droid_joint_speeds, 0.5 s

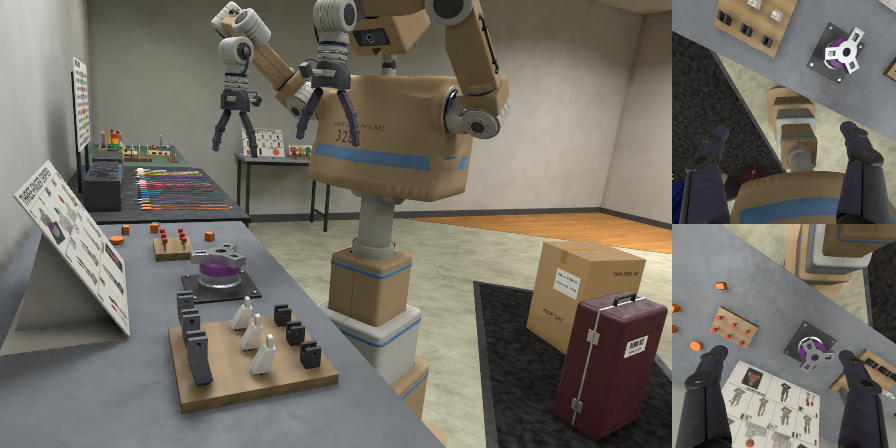R joints 142 33 -119 120 -70 37 82, 327 -248 312, 0 0 -100, 0 100 0, 126, tips 0 -74 146, 0 74 147. L joints 139 -1 -106 87 -77 50 -94, 342 62 373, 0 0 -100, 0 -100 0, 126, tips 0 75 146, 0 -74 147. Torso joints 555. Base. Camera 1091 654 422, -78 -57 -24, -61 79 8

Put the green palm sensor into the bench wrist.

[-0.06, 0.22, -0.12, 0.00, -0.02, -0.20, -0.01, 0.16, 0.000, 0.027, 0.001, 0.000, -0.027, 0.001, 0.00, 0.00, 0.00, 0.00, 0.00, 0.00, 0.00, 0.00, 0.000, 0.000, 0.000, 0.000, 0.000, 0.000, 0.000, 0.000, 0.000, 0.000]
